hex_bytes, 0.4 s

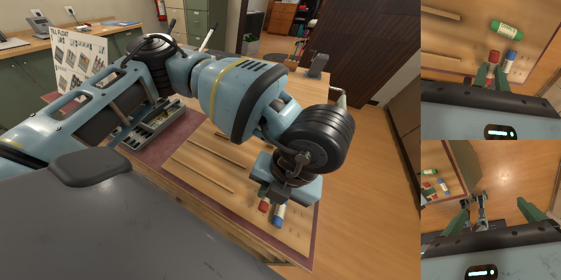R 350 149 -58, 0 100 0, 85 0 -52, 110. L 139 345 123, 1 100 0, 85 -1 -53, 19. Base. Head 32 49. Camera 406, 0 75 66, 100 0 0

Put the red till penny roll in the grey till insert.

8008008008008008000007E054A7B58137F77E5FEF800800800800800
